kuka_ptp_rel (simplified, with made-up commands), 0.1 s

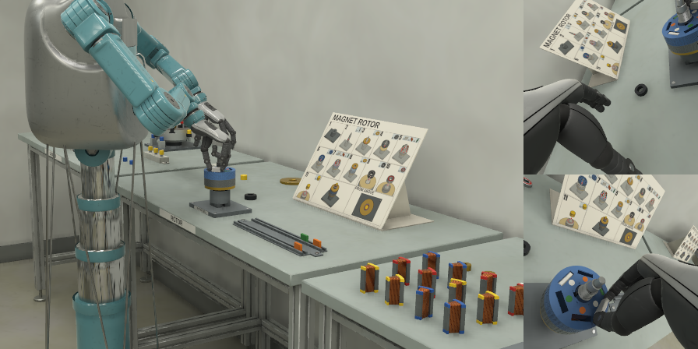R joints 42 21 -85 114 5 -102 96, 351 -54 135, 0 0 -100, 97 -24 0, 11, tips 16 28 124, 15 64 125, 7 45 62. L joints 32 69 -72 132 16 -53 60, 330 230 153, 0 0 -100, -94 34 0, 96, tips 15 13 123, 22 -106 124, 4 -106 125. Torso joints 495. Base. Camera 430 -2204 551, 2 98 -20, 100 -2 1

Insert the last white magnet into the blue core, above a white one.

R: PTP_REL {A1 -0.04, A2 -0.01, A3 -0.02, A4 -0.09, A5 -0.05, A6 0.08, A7 0.01}
R: GRIP(10.8)
R: SET_thumb({thumb_x -0.2, thumb_y -3.5, thumb_z 0.5})
R: SET_index({index_x -0.5, index_y 3.7, index_z 0.6})
L: PTP_REL {A1 2.42, A2 -0.47, A3 0.82, A4 -0.79, A5 3.80, A6 -0.62, A7 -2.14}
